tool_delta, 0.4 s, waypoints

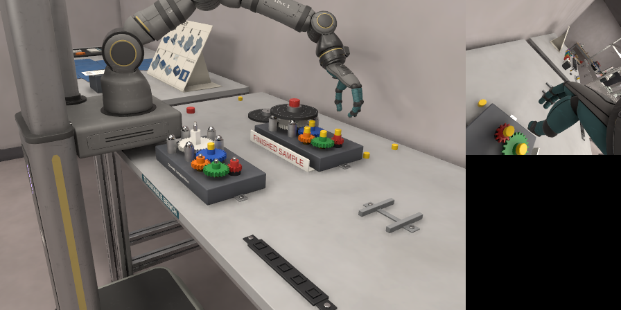R 283 308 1000, 0 100 0, 46 0 -89, 37, tips 13 15 104, 18 64 105, 3 65 105. Base. Camera 457, 0 40 92, 100 0 0

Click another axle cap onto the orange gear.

R500500500500500500501t500500500i500500500m500499500 B529501499
